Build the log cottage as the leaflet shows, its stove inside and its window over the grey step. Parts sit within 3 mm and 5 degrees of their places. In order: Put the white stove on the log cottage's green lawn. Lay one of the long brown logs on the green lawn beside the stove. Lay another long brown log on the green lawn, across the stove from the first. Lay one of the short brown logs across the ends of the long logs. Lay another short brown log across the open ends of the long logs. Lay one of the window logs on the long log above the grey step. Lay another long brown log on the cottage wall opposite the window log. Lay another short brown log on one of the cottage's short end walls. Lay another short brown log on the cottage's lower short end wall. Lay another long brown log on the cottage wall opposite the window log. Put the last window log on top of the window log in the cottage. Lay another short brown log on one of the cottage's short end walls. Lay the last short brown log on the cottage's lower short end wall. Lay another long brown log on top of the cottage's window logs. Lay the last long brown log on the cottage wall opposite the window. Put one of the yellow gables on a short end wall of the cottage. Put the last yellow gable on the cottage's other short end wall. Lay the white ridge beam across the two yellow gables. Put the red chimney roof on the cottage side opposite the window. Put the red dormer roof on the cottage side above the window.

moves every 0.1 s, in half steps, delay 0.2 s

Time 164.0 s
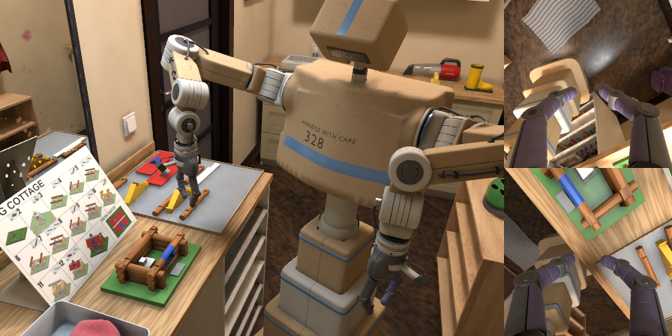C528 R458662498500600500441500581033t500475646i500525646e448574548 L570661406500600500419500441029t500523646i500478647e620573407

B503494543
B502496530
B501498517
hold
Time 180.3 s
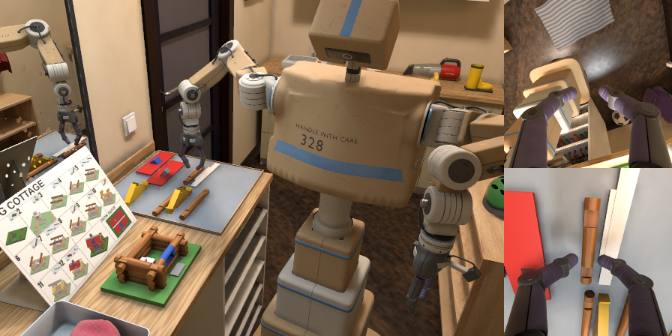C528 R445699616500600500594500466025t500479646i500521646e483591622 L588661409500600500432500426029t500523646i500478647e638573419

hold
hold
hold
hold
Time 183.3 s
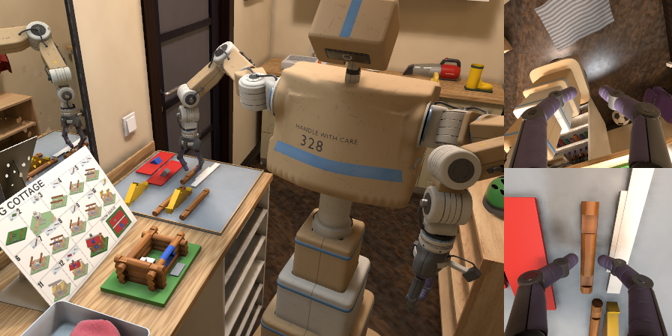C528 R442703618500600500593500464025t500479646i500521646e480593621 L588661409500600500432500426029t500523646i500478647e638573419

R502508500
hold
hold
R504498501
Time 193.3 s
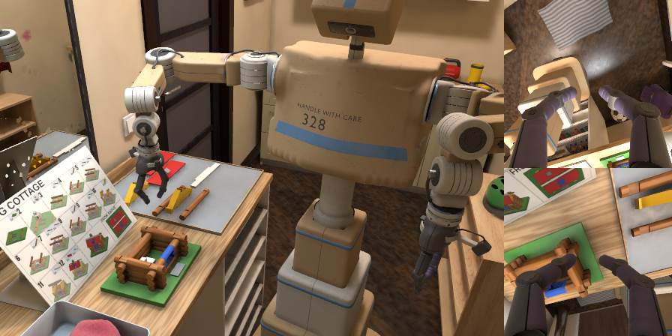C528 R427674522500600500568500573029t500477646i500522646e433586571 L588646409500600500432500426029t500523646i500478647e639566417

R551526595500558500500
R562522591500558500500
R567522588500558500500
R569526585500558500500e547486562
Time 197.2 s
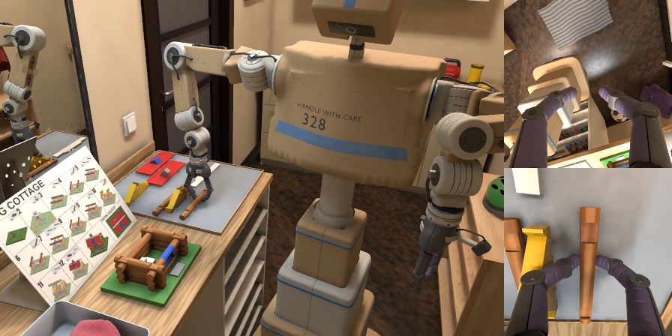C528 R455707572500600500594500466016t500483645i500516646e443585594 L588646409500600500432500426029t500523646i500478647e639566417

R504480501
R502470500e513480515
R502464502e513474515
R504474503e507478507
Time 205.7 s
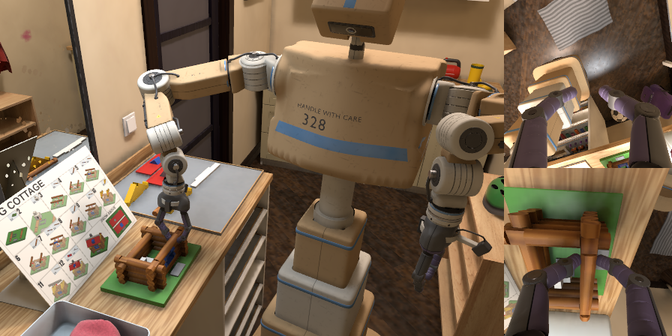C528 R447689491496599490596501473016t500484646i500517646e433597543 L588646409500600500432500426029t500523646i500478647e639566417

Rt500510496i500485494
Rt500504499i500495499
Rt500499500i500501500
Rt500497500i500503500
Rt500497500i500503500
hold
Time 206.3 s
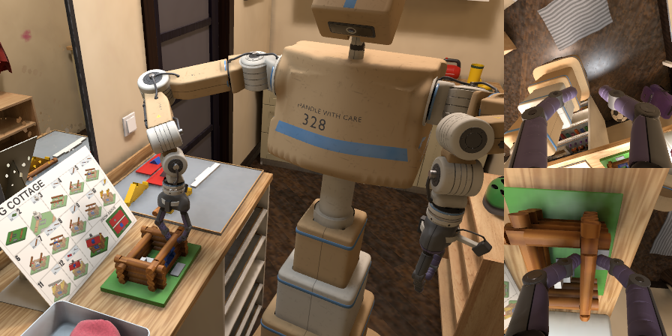C528 R447689491496599490596501473018t500483646i500518647e433597543 L589646409500600500432500426029t500523646i500478647e639566417

Rt500498500i500501500
hold
hold
R502492502t500499500
R502484502
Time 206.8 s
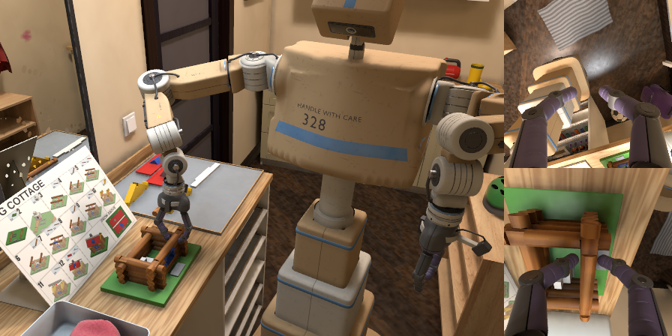C528 R447690491496599490596501473025t500479646i500520646e433597543 L588646409500600500432500426029t500523646i500478647e639566417

R502474500
R501464506
R492462533502502500500
R479468565504502499500
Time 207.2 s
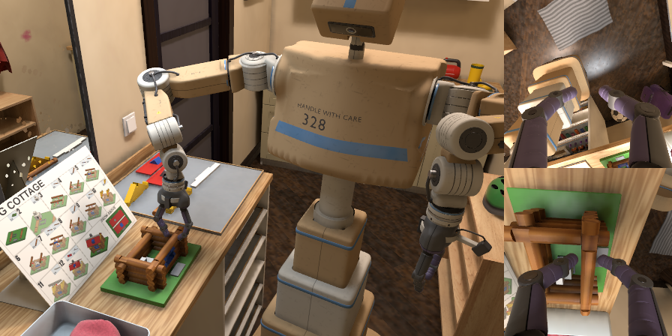C528 R447686491496599490596501473025t500479646i500520646e432596544 L588646409500600500432500426029t500523646i500478647e639566417

R473486590505504497500
R468506602505504497500
R465516607504504499500
R467520608504504499500
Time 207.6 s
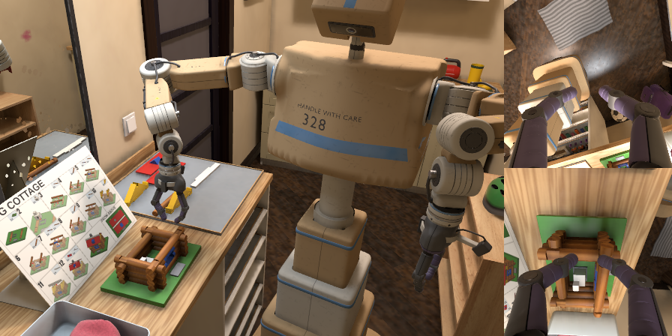C528 R443682506497600493596501471025t500479646i500520646e431592556 L589646409500600500432500426029t500523646i500478647e639566417

R467520608505504497500
R468520606505504497500
R468522606504504499500
R468526606504506499500
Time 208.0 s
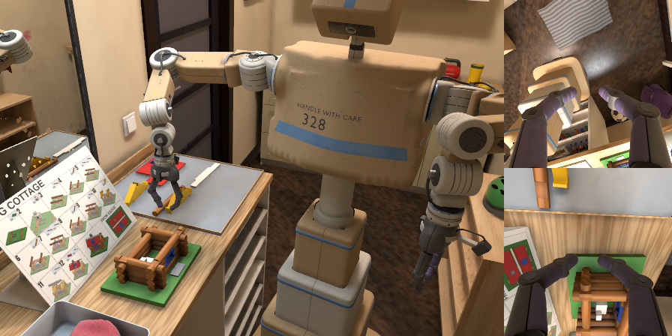C528 R435686530499600496595500468025t500479646i500520646e435589576 L588646409500600500432500426029t500523646i500478647e639566417

R469532600504506499500
R473536590
R482534562502502500500
R492528533
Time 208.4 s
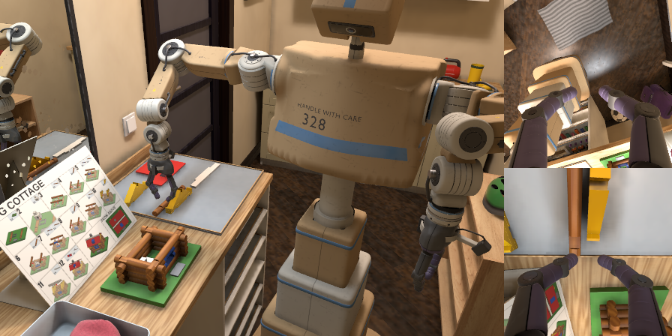C528 R427694552500600499593500464025t500479646i500520646e440585588 L588646409500600500432500426029t500523646i500478647e639566417

R500516512
R501504504
hold
hold
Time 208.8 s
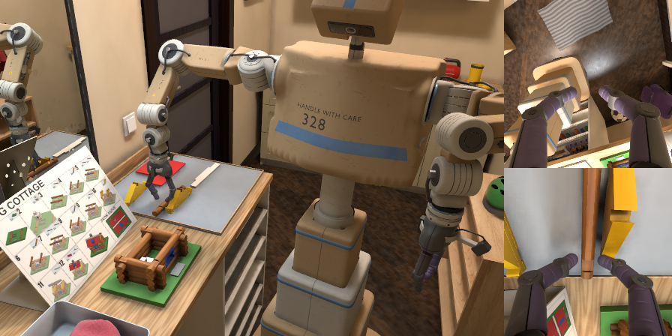C528 R425699558500600500593500464025t500479646i500520646e440585589 L588646409500600500432500426029t500523646i500478647e639566417

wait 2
R504496499
hold
R502496498
hold
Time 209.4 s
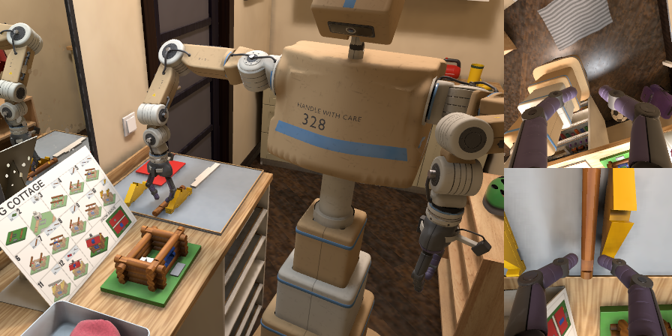C528 R425699558500600500593500464025t500479646i500520646e440585589 L588646409500600500432500426029t500523646i500478647e639566417

hold
hold
R493506505
R484514509
R489516506
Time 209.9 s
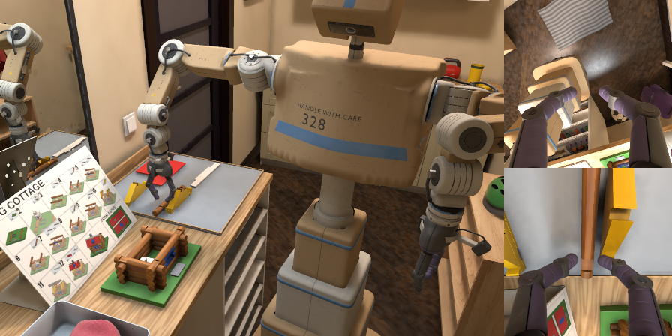C528 R425699558500600500593500464025t500479646i500520646e440585589 L588646409500600500432500426029t500523646i500478647e639566417

R497512504
R495506505 L504498501
R486500508
R478498510
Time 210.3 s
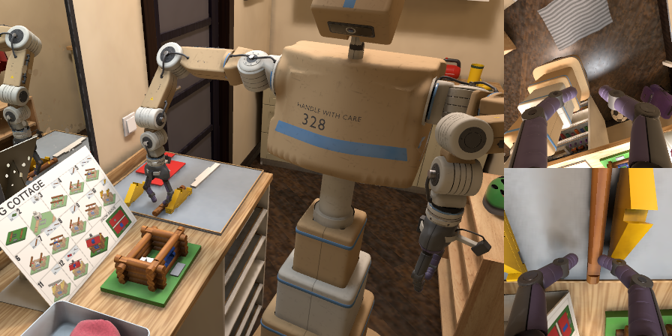C528 R422703559500600500593500464025t500479646i500520646e439587586 L588646409500600500432500426029t500523646i500478647e639566417

R471498511500502500500
R484492507500506500500
R502484500500512500500
R513478496500522502500
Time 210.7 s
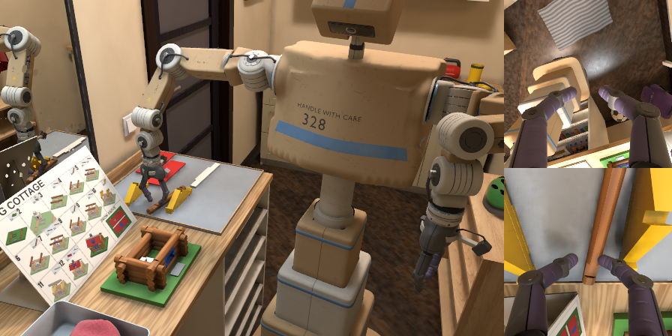C528 R418703561500600500593500463026t500479646i500521646e438588585 L588646409500600500432500426029t500523646i500478647e639566417

R517476495500528502500
R513482498500518500500
hold
R502496500500502500500
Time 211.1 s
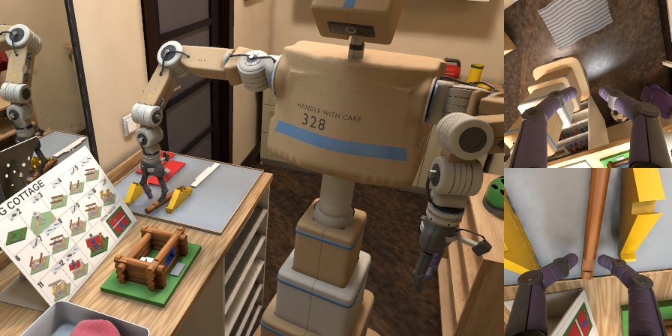C528 R419700560500600500587500450025t500479646i500521646e440586588 L588646409500600500432500426029t500523646i500478647e639566417

hold
hold
R504510501
R504524501500502500500
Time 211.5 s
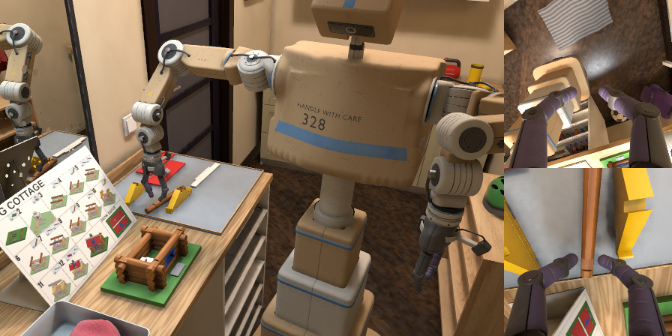C528 R419699560500600500585500447025t500479646i500521646e440585588 L588646409500600500432500426029t500523646i500478647e639566417

R504530503
R504526501
R504518501
R504510501
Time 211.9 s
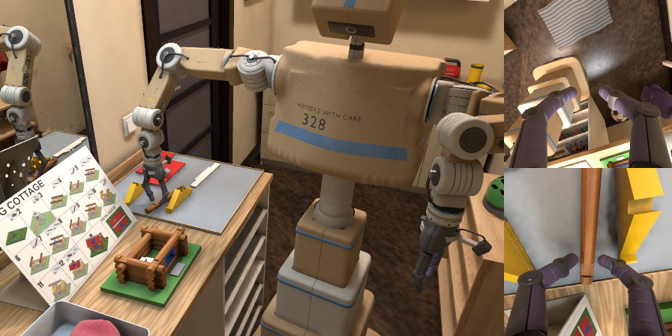C528 R419704561500600500585500447025t500479646i500521646e439587586 L588646409500600500432500426029t500523646i500478647e639566417

hold
hold
hold
Rt500505500i500495500
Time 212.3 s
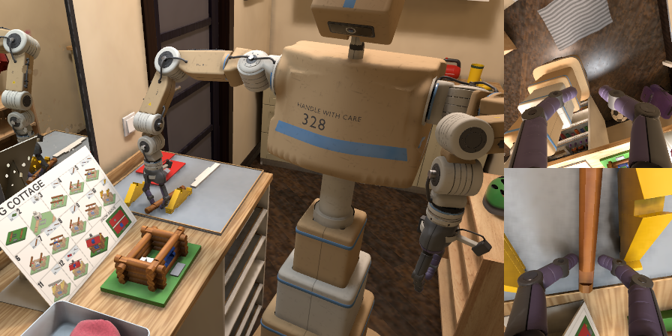C528 R420707561500600500584500447025t500479646i500521646e438589584 L588646409500600500432500426029t500523646i500478647e639566417

hold
Rt500505500
Rt500501500i500499500
Rt500506498i500491497
R502498500t500511495i500483493
Rt500514494i500479491
hold
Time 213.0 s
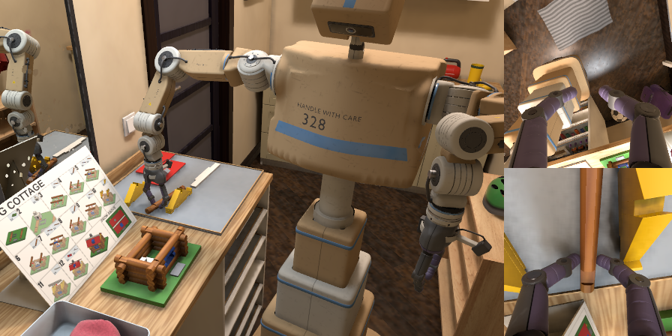C528 R420707561500600500585500447019t500482646i500518647e438589584 L588646409500600500432500426029t500523646i500478647e639566417

Rt500514495i500479491
hold
hold
R502488502
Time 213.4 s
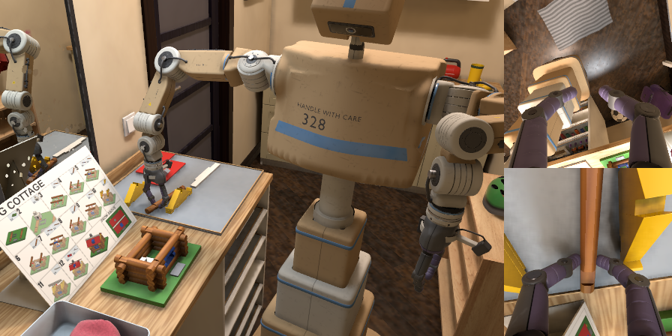C528 R420707561500600500584500447016t500484646i500516646e438589584 L588646409500600500432500426029t500523646i500478647e639566417

R502478502
R502466500
R502458498
R502470502
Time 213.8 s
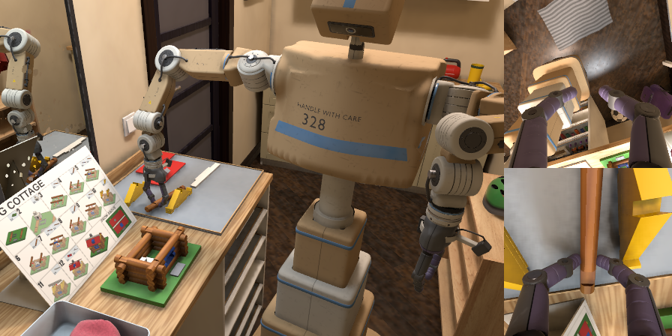C528 R419705561500600500584500447016t500484646i500516646e438588585 L588646409500600500432500426029t500523646i500478647e639566417

hold
hold
hold
R503476493
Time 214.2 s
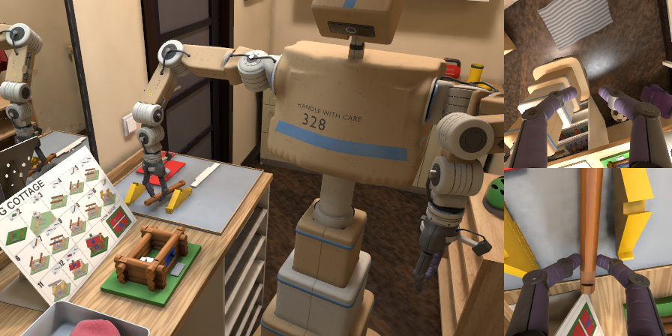C528 R419700561500600500584500446016t500484646i500516646e440585588 L588646409500600500432500426029t500523646i500478647e639566417

R504454480500498500500
R504442448502494500500
R502442413502490498500
R501454388502488498500
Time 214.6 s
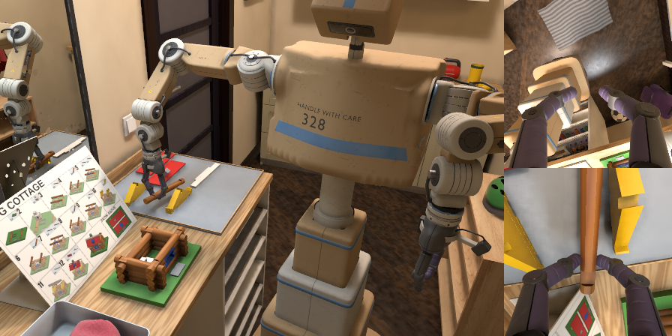C528 R420695559500600500585500447016t500484646i500516646e441584589 L588646409500600500432500426029t500523646i500478647e639566417

R501470378502488498500
R500480372502488498500
R502482372504488499500
R504482374504490501500e481522378
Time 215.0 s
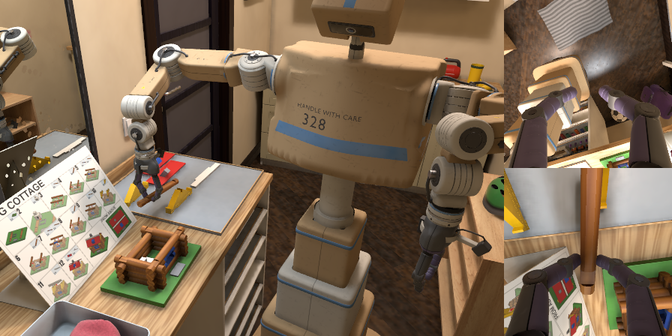C528 R419686536500600501589500454016t500484646i500516646e435588578 L588646409500600500432500426029t500523646i500478647e639566417

R504482372502490500500e490506372
R504482372502488500500e501486366
R504484374502488500500e514474360
R502490374502488500500e532474351
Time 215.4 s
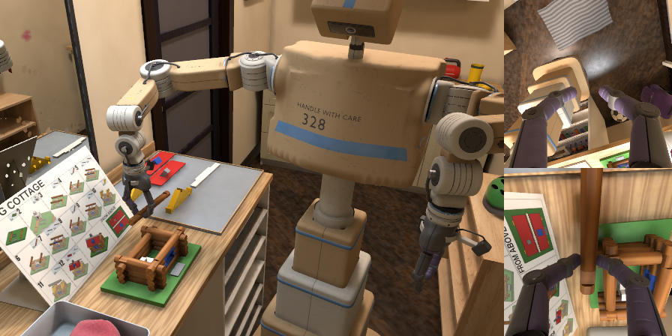C528 R420683508501600503592500462016t500484646i500516646e431593553 L588646409500600500432500426029t500523646i500478647e639566417

R499500386502490502500e549492361
R499512418500494502500e549508395
R502520458500496502500e537520436
R503514484
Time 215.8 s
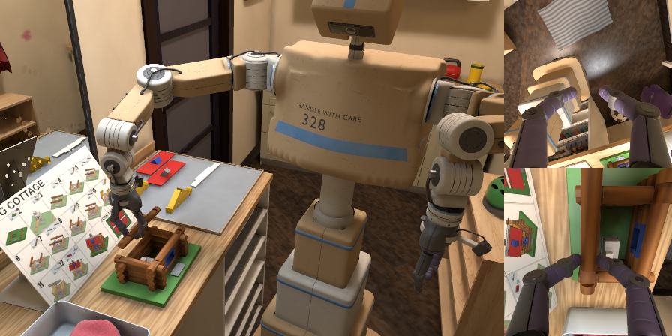C528 R419682481502600505595500470016t500484646i500516646e437589522 L588646408500600500432500426029t500523646i500478647e639566417

hold
R504500503
hold
R503500505
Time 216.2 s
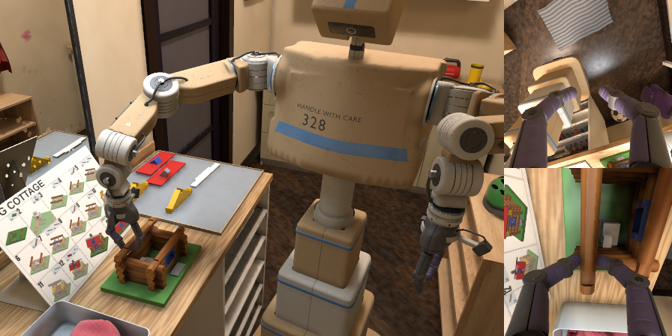C528 R419685475501600505596501471016t500484646i500516646e442591514 L589646409500600500432500426029t500523646i500478647e639566417

R503504507502500500500
R503508507506500499500
R503510505
R502512502
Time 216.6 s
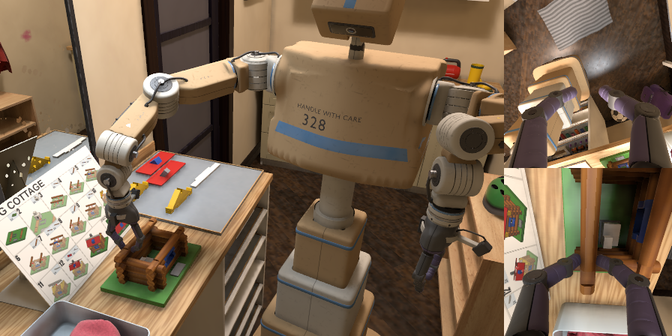C528 R419686475501600506596501471016t500484646i500516646e442592514 L589646409500600500432500426029t500523646i500478647e639566417

R503512505
R503510505
hold
R504500503
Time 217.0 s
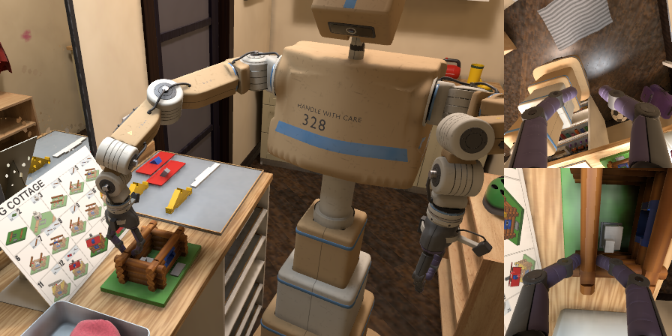C528 R419689475501600508596501471016t500484646i500516646e445594511 L589646409500600500432500426029t500523646i500478647e639566417

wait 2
Rt500510496i500484494
Rt500504499i500495499
Rt500499500i500501500
Rt500497500i500503500
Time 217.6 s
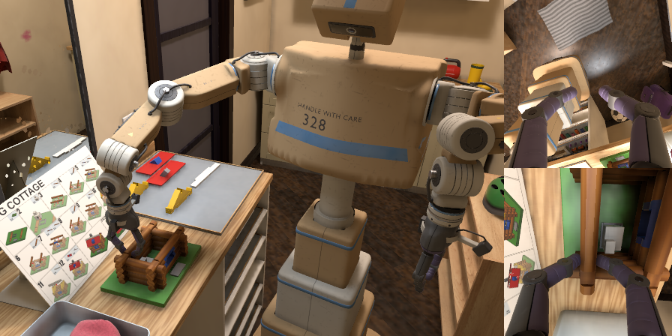C528 R419690475501600508596501471017t500483646i500517646e445595510 L589646409500600500432500426029t500523646i500478647e639566417

Rt500495500i500505500
Rt500494500i500506500
Ri500504500
Rt500498500
hold
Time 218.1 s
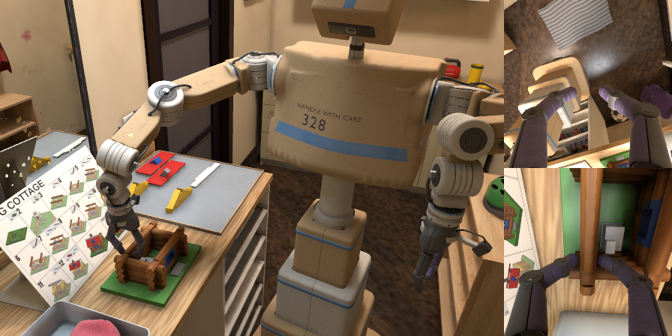C528 R419690475501600508596501471026t500478646i500521646e445595510 L589646409500600500432500426029t500523646i500478647e639566417

R503490505
R503484505
R504474503
R502464509
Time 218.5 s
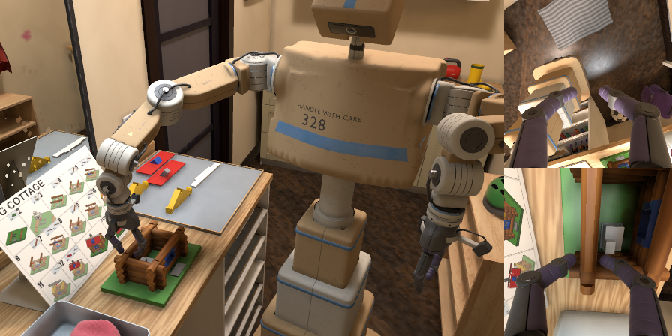C528 R419689475501600508596501471031t500476646i500523646e445595511 L589646409500600500432500426029t500523646i500478647e639566417

R496454540
R487452577
R480468604498500500500
R477486620496500499500
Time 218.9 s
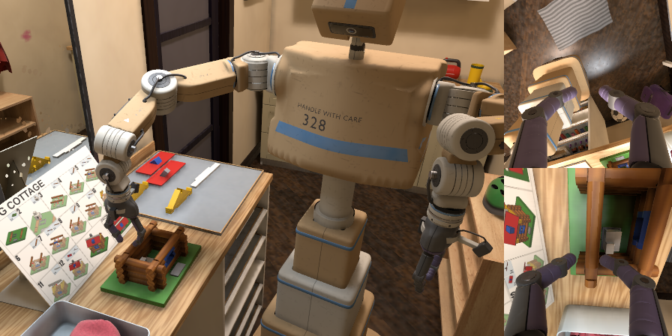C528 R418681480501600508596502471031t500476646i500523646e441590516 L589646408500600500432500426029t500523646i500478647e639566417

R476496626
R476500626498498500500
R477500622498498500500
R479500622
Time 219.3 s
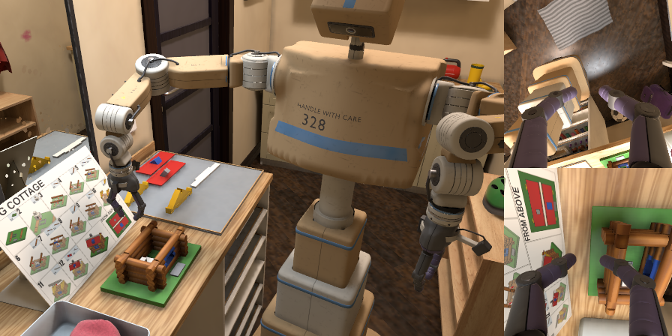C528 R412679506500600505596501472031t500476646i500523646e431586543 L588646409500600500432500426029t500523646i500478647e639566417

R476500624498500500500
R476500624
R477500622498498500500
R477500622498498500500
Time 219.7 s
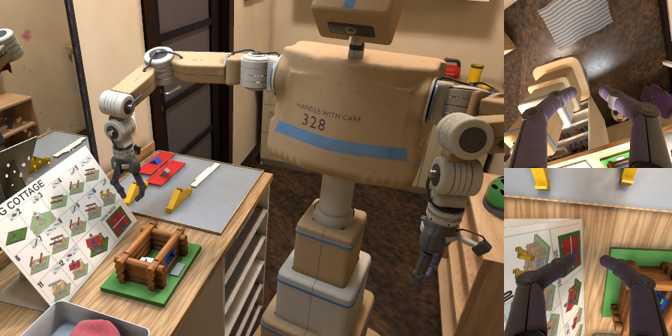C528 R407680533500600503596500472031t500476646i500523646e432586567 L588646409500600500432500426029t500523646i500478647e639566417

R476502624498500502500
R477508618498500502500
R480526614
R481542600500498502500
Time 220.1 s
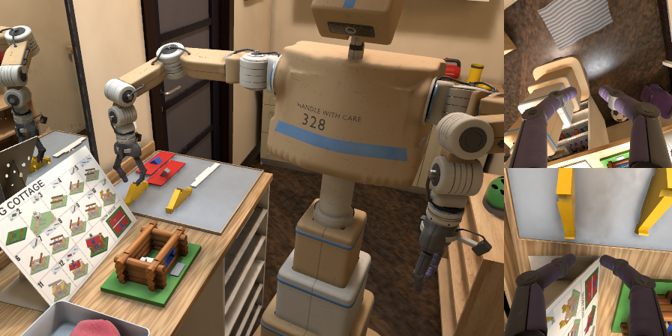C528 R401681559501600501596500473031t500476646i500523646e438586585 L588646409500600500432500426029t500523646i500478647e639566417

R488546565
R497538528500500502500
R502520509
hold
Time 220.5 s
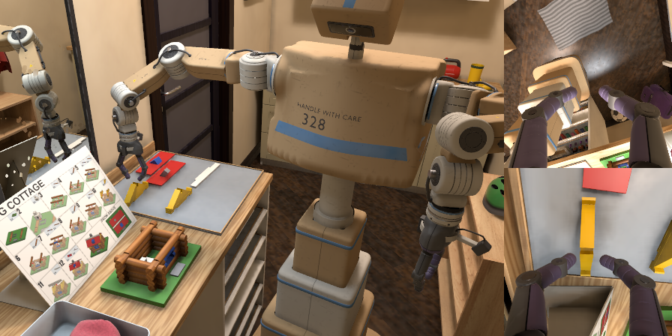C528 R397690577501600500597499474031t500476646i500523646e440587588 L588646409500600500432500426029t500523646i500478647e639566417

hold
hold
R502512500
R500528500
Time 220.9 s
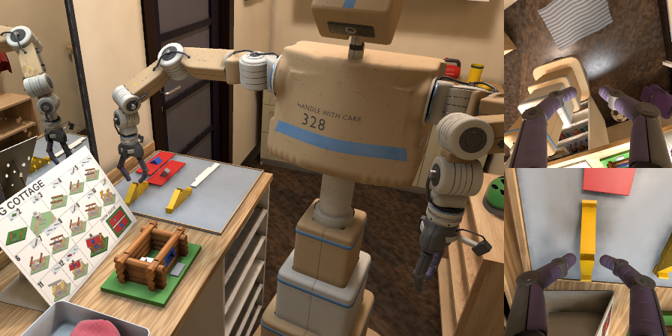C528 R397692577500600500597500474031t500476646i500523646e440588587 L588646409500600500432500426029t500523646i500478647e639566417

R502532498
R502530500
R504520501
R504510501
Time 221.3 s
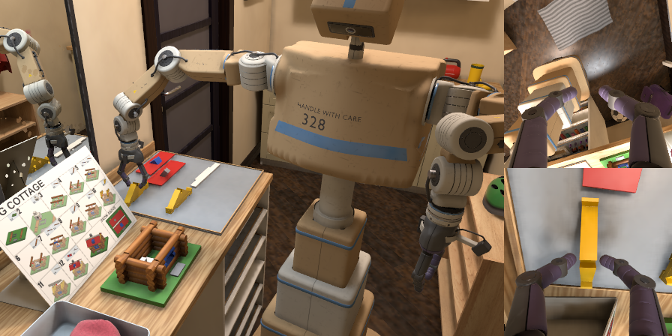C528 R397698577500600501596500474031t500476646i500523646e438589584 L588646409500600500432500426029t500523646i500478647e639566417

hold
hold
hold
Rt500505500i500495500
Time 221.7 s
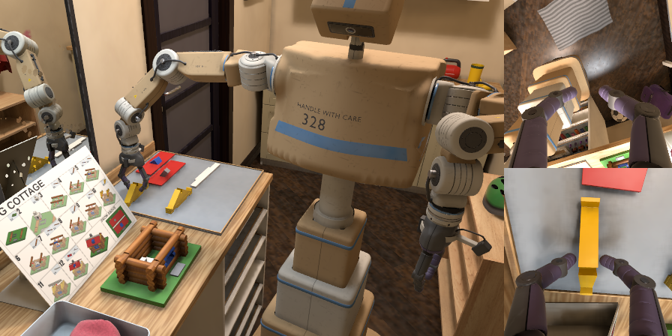C528 R397701577500600500596500474031t500476646i500523646e437590581 L588646409500600500432500426029t500523646i500478647e639566417

hold
Rt500505500
Rt500505500i500495500
Rt500505500i500496500
Rt500501500i500499500
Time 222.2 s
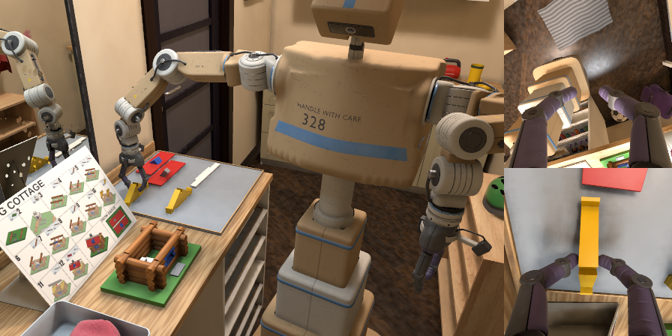C528 R397701577500600500596500474022t500481646i500519646e437590581 L588646409500600500432500426029t500523646i500478647e639566417

Rt500513494i500481492
Rt500526486i500464479
Rt500534479i500453467
Ri500454468
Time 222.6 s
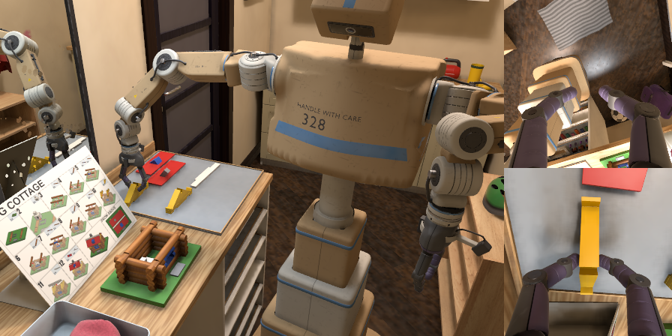C528 R397701577500600500596500474017t500484646i500517646e437590581 L588646409500600500432500426029t500523646i500478647e639566417

hold
Ri500454468
hold
hold
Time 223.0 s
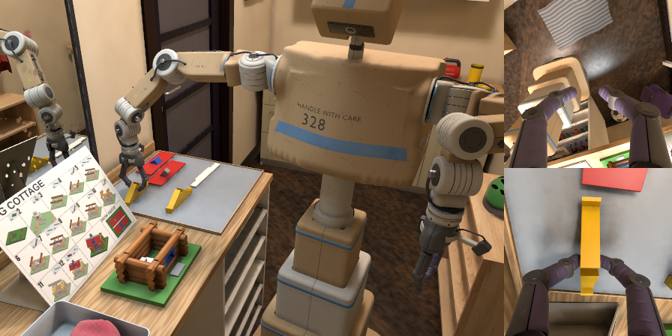C528 R397701577500600500596500474015t500486645i500517646e437590581 L588646409500600500432500426029t500523646i500478647e639566417

R502488500
R504480501
R504468501
R504462501
R502472500
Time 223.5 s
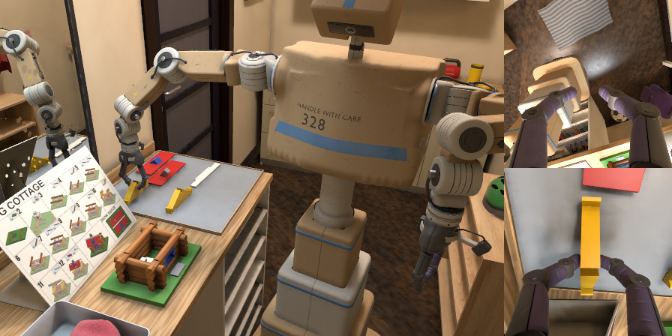C528 R397699577500600500596500474015t500486645i500517646e437590583 L588646409500600500432500426029t500523646i500478647e639566417

R502488500
hold
hold
R505478497500494500500
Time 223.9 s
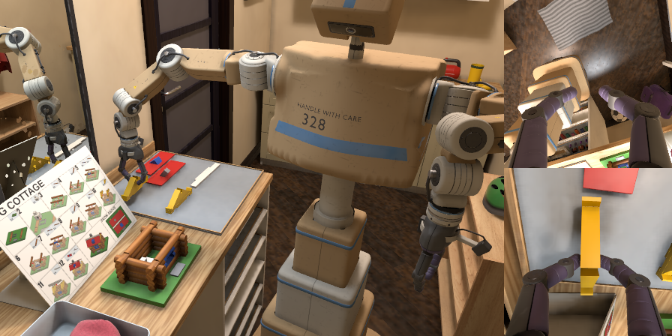C528 R397694577500600500596500474015t500486645i500517646e439588586 L588646409500600500432500426029t500523646i500478647e639566417

R511458486502484500500
R526444460504470499500
R537438432505454497500t500531482i500454467
R547450413507446495500
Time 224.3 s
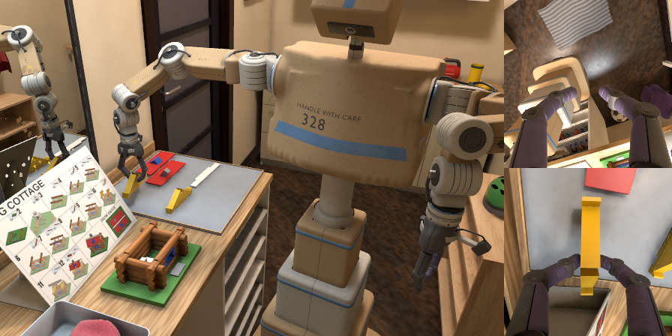C528 R398689575500600501598500482015t500486645i500517646e440587588 L588646409500600500432500426029t500523646i500478647e639566417

R553466404507444493500
R554474398507442493500
R554478398505444493500
R556480397506444491500
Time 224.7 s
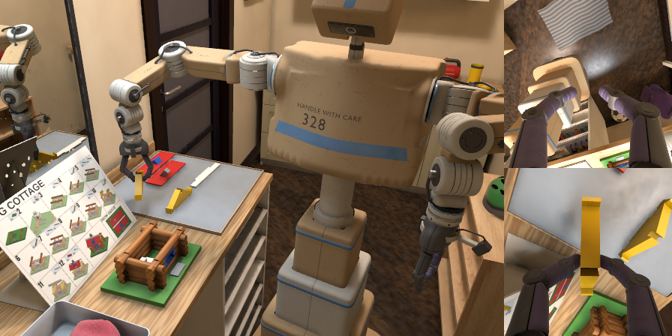C528 R408680556501600507598497522015t500486645i500517646e439586587 L588646409500600500432500426029t500523646i500478647e639566417

R556480401506446491500
R556480399504444491500
R556482399504444489500
R556484401504446489500e485478385 Le496502499
